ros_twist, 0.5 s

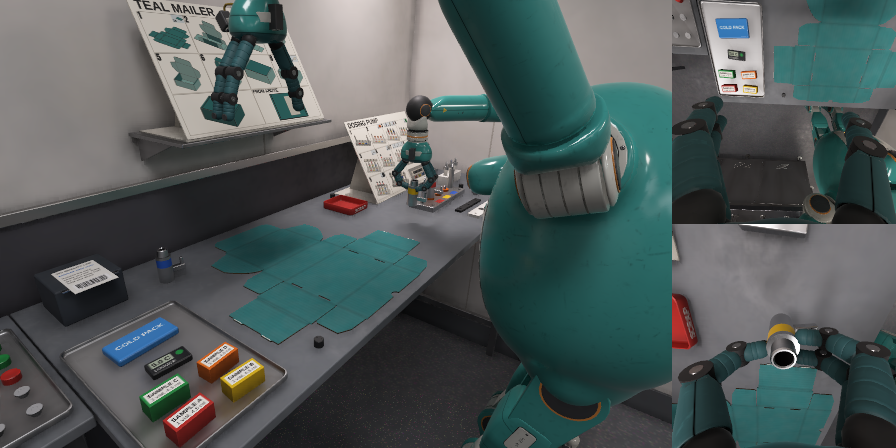R 445 -235 104, 0 -2 -100, -99 -16 0, 23, tips 0 -23 130, 12 19 131, -12 16 130. L 395 378 398, 1 0 -100, 0 -100 0, 126, tips 0 75 145, 12 -74 147, -12 -74 147. Base. Camera -78 798 461, 57 -72 -38, -78 -62 0

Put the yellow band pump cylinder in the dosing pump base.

right_twist: {linear: {x: 0.004, y: -0.033, z: 0.115}, angular: {x: 0.00, y: 0.00, z: 0.00}}
right_gripper: {position: 0.008}
right_thumb: {thumb_x: 0.000, thumb_y: 0.004, thumb_z: -0.004}
right_index: {index_x: 0.000, index_y: -0.004, index_z: -0.002}
right_middle: {middle_x: 0.000, middle_y: -0.004, middle_z: -0.002}
left_twist: {linear: {x: 0.000, y: 0.000, z: 0.000}, angular: {x: 0.00, y: 0.00, z: 0.00}}
left_gripper: {position: 0.126}
left_thumb: {thumb_x: 0.000, thumb_y: 0.000, thumb_z: 0.000}
left_index: {index_x: 0.000, index_y: 0.000, index_z: 0.000}
left_middle: {middle_x: 0.000, middle_y: 0.000, middle_z: 0.000}
cmd_vel: {linear: {x: 0.000, y: 0.000}, angular: {z: 0.000}}
